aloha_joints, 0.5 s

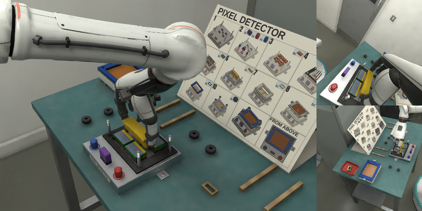R joints 25 7 102 8 97 -140, 515 -67 83, 1 1 -100, 24 97 1, 60, tips 21 13 176, 22 124 178, 9 64 89, -14 61 80, -31 59 72. Torso joints 355. Base. Camera 68 -517 611, 61 52 -59, 64 -77 -2
[0.432, 0.130, 1.774, 0.134, 1.695, -2.441, 0.44, 0.021, 0.013, 0.176, 0.022, 0.124, 0.178, 0.009, 0.064, 0.089, -0.014, 0.061, 0.080, -0.031, 0.059, 0.072, 0.355, 0.000, 0.000, 0.000]

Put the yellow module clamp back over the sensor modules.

[0.432, 0.136, 1.795, 0.150, 1.666, -2.445, 0.33, 0.022, 0.040, 0.174, 0.023, 0.096, 0.176, 0.009, 0.063, 0.090, -0.014, 0.061, 0.080, -0.031, 0.059, 0.072, 0.355, 0.000, 0.000, 0.000]
